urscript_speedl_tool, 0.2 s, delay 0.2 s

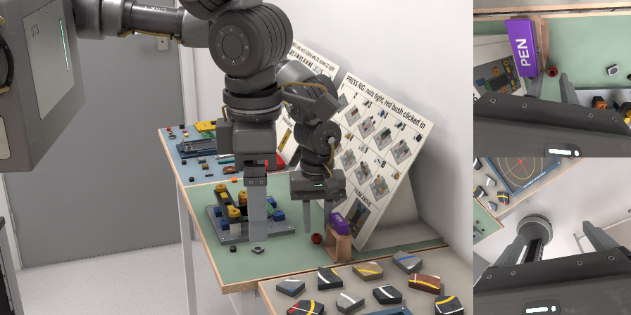R 9 358 692, 0 100 0, -2 0 -100, 110. L 138 657 1172, 0 100 0, -100 0 2, 30. Base. Camera 699, -2 39 92, 100 5 0

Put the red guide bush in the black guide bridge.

speedl(in_tool([0.000, 0.000, 0.000, 0.00, 0.00, 0.00]), a=5) # right
rq_move(0) # right
speedl(in_tool([-0.002, -0.003, 0.019, 0.00, 0.00, 0.00]), a=5) # left
rq_move(186) # left
set_base([0.000, 0.000, 0.00])
